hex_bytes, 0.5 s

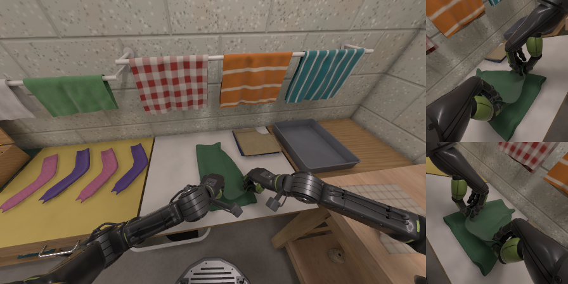R 142 530 281, -19 98 6, -54 -16 83, 0, tips 17 45 121, 23 57 125, 4 56 125, -12 53 120, -28 53 109. L 26 529 264, 15 98 10, -29 14 -95, 0, tips 17 -44 122, 20 -58 126, 4 -54 124, -13 -51 121, -28 -53 109. Base. Head -1 44. Camera 593, 0 69 72, 100 0 0

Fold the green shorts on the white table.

7E580B87C8157EE801FE98008008008008008008008008008008008008008008007F381487D800800800FFF7FC7F380180080080080880C80E800800800800800800800800800800800
